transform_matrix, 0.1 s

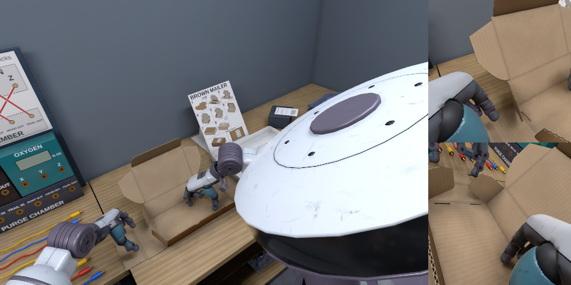R 670 -109 23, 0 0 -100, 76 64 0, 51, tips 21 9 153, 21 107 155, 9 54 93. L 676 158 56, -10 -41 -91, -97 26 -1, 49, tips 21 -11 153, 22 -105 154, 9 -54 93. Base. Camera 16 202 808, 70 -42 -57, -56 -82 -9
right matrix: -0.644 0.765 0.003 0.670 0.765 0.644 0.002 -0.109 -0.001 0.004 -1.000 0.023; gripper: 0.051; thumb: 0.021 0.009 0.153; index: 0.021 0.107 0.155; middle: 0.009 0.054 0.093
left matrix: -0.238 -0.966 -0.103 0.676 -0.875 0.260 -0.409 0.158 0.422 -0.007 -0.907 0.056; gripper: 0.049; thumb: 0.021 -0.011 0.153; index: 0.022 -0.105 0.154; middle: 0.009 -0.054 0.093
base: 0.000 0.000 0.000

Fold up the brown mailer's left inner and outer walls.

right matrix: -0.641 0.767 -0.004 0.668 0.767 0.641 -0.002 -0.112 0.001 -0.005 -1.000 0.002; gripper: 0.047; thumb: 0.024 0.010 0.154; index: 0.022 0.101 0.155
left matrix: -0.256 -0.961 -0.106 0.679 -0.873 0.277 -0.401 0.159 0.414 -0.010 -0.910 0.054; gripper: 0.045; thumb: 0.022 -0.014 0.150; index: 0.022 -0.100 0.148
